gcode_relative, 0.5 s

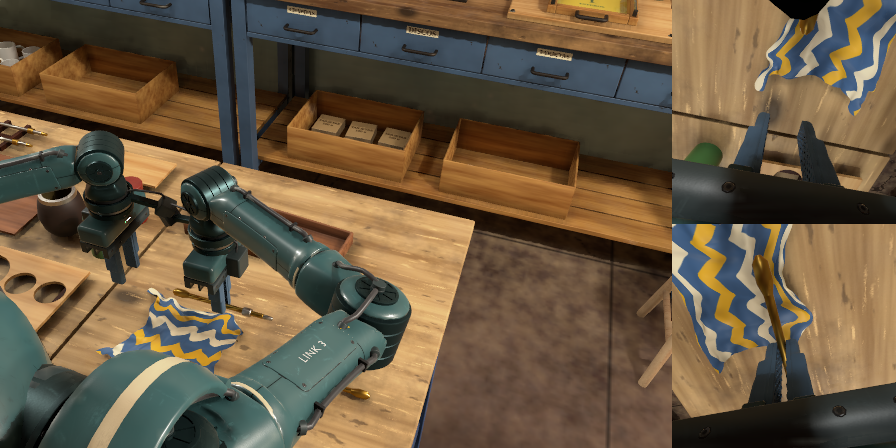R 478 -38 69, -1 -1 -100, 100 1 -1, 7. L 475 127 87, 0 0 -100, -100 0 0, 30. Base. Camera -148 -415 816, 74 23 -63, 33 -94 4

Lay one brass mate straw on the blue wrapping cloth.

T1 G91 G1 X-1.6 Y36.4 Z-12.2 A0.3 B-0.2 C0.0 S4.5
